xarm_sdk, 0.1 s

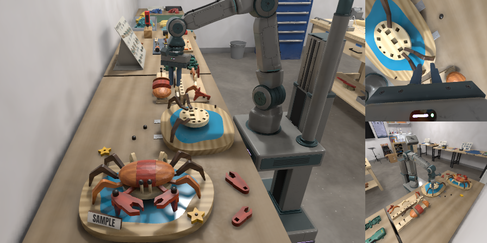R 479 -17 158, 4 7 -100, 87 -50 0, 20. Base. Camera 594 1050 593, -12 -86 -50, -99 14 0
arm.set_servo_cartesian([478.6, -17.4, 158.0, 179.9, -4.4, 60.1])
arm.set_gripper_position(155)
base.move(0.0, 0.0, 0.0)

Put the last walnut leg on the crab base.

arm.set_servo_cartesian([475.9, -66.6, 155.9, 180.3, -5.3, 63.0])
